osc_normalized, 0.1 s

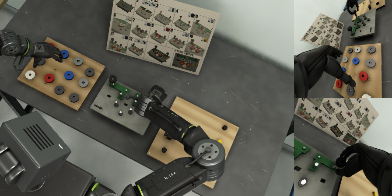R 529 -132 99, -1 3 -100, 100 -8 -1, 37, tips 12 15 104, 20 64 105, 6 65 105, -8 34 50, -19 33 46. L 450 281 144, 0 0 -100, -71 71 0, 81, tips 13 10 103, 18 -89 104, 3 -90 105, -11 -90 102, -24 -88 86. Base. Camera 34 -251 1396, 35 10 -93, 46 -89 8

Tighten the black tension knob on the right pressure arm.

[-0.020, 0.004, 0.000, -0.014, -0.002, 0.000, 0.06, 0.007, -0.005, 0.000, 0.000, 0.000, 0.000, 0.000, 0.000, 0.000, 0.000, -0.007, 0.010, 0.005, 0.001, 0.006, 0.000, 0.000, 0.000, 0.000, 0.000, 0.000, -1.00, 0.000, 0.000, 0.000, 0.000, 0.000, 0.000, 0.000, 0.000, 0.000, 0.000, 0.000, 0.000, 0.000, 0.000, 0.000, 0.000, 0.000, 0.000]
